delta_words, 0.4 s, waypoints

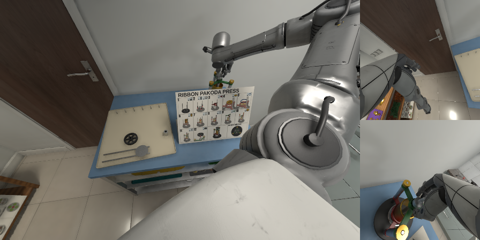R 255 408 693, 1 100 -1, 73 0 68, 36, tips 14 24 134, 25 77 136, 7 77 136, -11 43 71. L -560 176 175, 0 100 0, 57 0 -82, 104, tips 9 10 133, 25 -112 135, 7 -113 135, -11 -113 131. Base. Head -35 50. Camera 641, 0 77 63, 100 0 0

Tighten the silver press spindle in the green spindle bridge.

R ccw 52 tipleft 1 close 10t501505501i500496500m500494500r500500500 L right 0 tipaway 0 B500500500 E500500
